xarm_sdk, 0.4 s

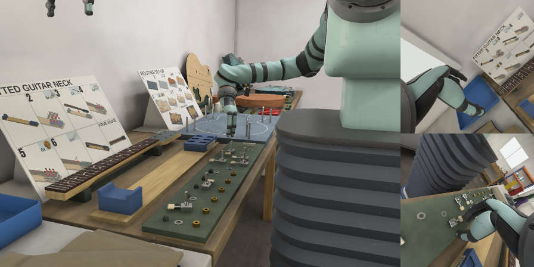R 346 -285 68, 4 2 -100, -35 94 0, 28, tips 13 19 104, 18 60 105, 4 59 105. L 508 254 400, 0 0 -100, -100 0 0, 47, tips 13 2 104, 12 -80 105, 5 -36 62. Base. Camera 77 774 329, 32 -92 -24, -94 -33 0
right.set_servo_cartesian([346.1, -285.4, 67.8, 179.8, 2.7, -159.6])
right.set_gripper_position(296)
right.move_thumb(12.7, 18.8, 104.4)
right.move_index(17.9, 59.6, 104.9)
right.move_middle(4.0, 59.4, 104.6)
left.set_servo_cartesian([508.5, 253.9, 400.0, -179.9, -0.1, -90.2])
left.set_gripper_position(500)
left.move_thumb(12.7, 1.7, 104.3)
left.move_index(12.3, -80.2, 105.2)
left.move_middle(5.5, -36.4, 62.4)
base.move(0.0, 0.0, 0.0)

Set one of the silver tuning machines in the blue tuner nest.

right.set_servo_cartesian([344.5, -282.6, 67.6, 179.0, 2.5, -176.3])
right.set_gripper_position(316)
right.move_thumb(12.9, 18.7, 104.4)
right.move_index(17.9, 60.6, 104.9)
right.move_middle(3.0, 60.3, 104.6)
left.set_servo_cartesian([508.5, 254.0, 400.0, -179.9, 0.0, -90.1])
left.set_gripper_position(499)
left.move_thumb(12.8, 1.6, 104.4)
left.move_index(12.4, -79.7, 105.2)
left.move_middle(5.5, -36.4, 62.5)
base.move(0.1, 0.1, 0.0)
